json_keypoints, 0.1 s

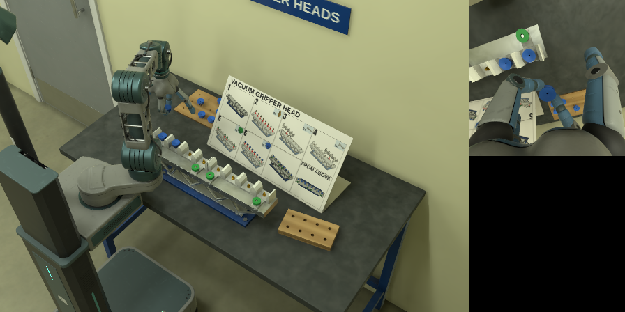R 448 23 221, 1 0 -100, 89 46 1, 23, tips 0 -20 156, 97 0 156, 0 23 157, -98 0 155. Base. Camera -648 -1170 1579, 55 44 -71, 60 -80 -3
{"arm": {"points": [446.2, 22.8, 340.9, 428.5, 12.8, 220.7, 466.8, 32.8, 221.2], "thumb": [0.0, -19.7, 155.9], "index": [97.4, 0.0, 156.2], "middle": [0.0, 22.5, 156.6], "ring": [-98.1, 0.0, 155.3]}, "base": [0.0, 0.0, 0.000]}

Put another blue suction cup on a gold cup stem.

{"arm": {"points": [417.2, -20.8, 347.7, 404.2, -27.0, 227.7, 430.1, -14.9, 227.7], "thumb": [0.0, -3.6, 147.8], "index": [97.2, 0.0, 156.3], "middle": [0.0, -6.8, 139.2], "ring": [-97.1, 0.0, 156.3]}, "base": [0.1, 0.0, 0.000]}
